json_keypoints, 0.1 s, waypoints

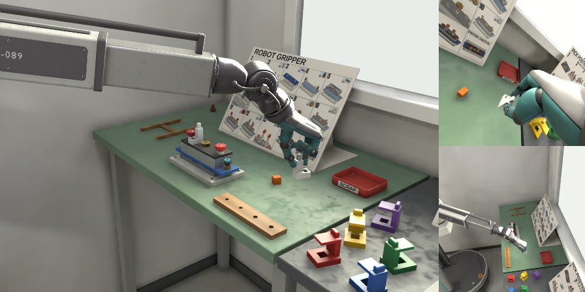R 621 -503 104, 0 -1 -100, 81 -59 0, 0, tips 15 36 121, 16 64 122, 7 33 70, -8 29 65, -16 31 56. Base. Camera -257 -904 529, 76 54 -38, 58 -82 0
{"arm": {"points": [621.3, -501.8, 224.4, 613.2, -496.7, 104.4, 629.3, -508.6, 104.5], "thumb": [15.4, 35.9, 121.3], "index": [15.7, 63.6, 122.3], "middle": [6.9, 32.8, 70.3], "ring": [-7.8, 28.7, 65.0], "little": [-16.5, 31.2, 56.3]}, "base": [0.0, 0.0, 0.000]}

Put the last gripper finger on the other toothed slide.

{"arm": {"points": [622.5, -469.1, 234.5, 614.3, -464.3, 114.4, 630.9, -475.5, 114.5], "thumb": [17.1, 49.9, 115.8], "index": [18.4, 49.0, 118.6], "middle": [6.9, 32.9, 70.2], "ring": [-8.0, 29.0, 63.7], "little": [-16.1, 31.3, 57.1]}, "base": [-0.3, 0.1, 0.000]}
